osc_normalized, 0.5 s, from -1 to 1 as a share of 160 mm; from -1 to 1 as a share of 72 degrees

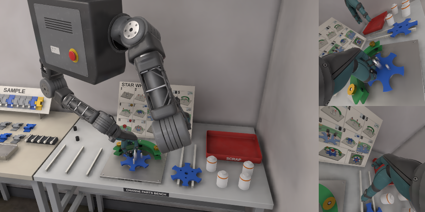R 299 -240 142, 1 0 -100, 100 -3 1, 96, tips 15 -9 124, 23 103 125, 6 104 125, -10 40 66. L 122 -86 47, 2 -1 -100, -93 37 -3, 12, tips 15 -33 124, 24 -60 126, 6 -61 125, -10 -43 56. Base. Camera -622 -822 860, 70 53 -48, 60 -80 0

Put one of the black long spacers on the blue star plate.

[0.000, 0.000, 0.000, 0.000, 0.000, 0.000, -1.00, 0.000, 0.000, 0.000, 0.000, 0.000, 0.000, 0.000, 0.000, 0.000, 0.000, 0.000, 0.000, 0.000, 0.000, -0.033, 0.000, 0.000, 0.000, 0.46, 0.002, 0.072, 0.008, 0.006, -0.059, 0.002, 0.000, -0.055, 0.008, 0.000, 0.013, 0.038, 0.000, 0.000, 0.000]
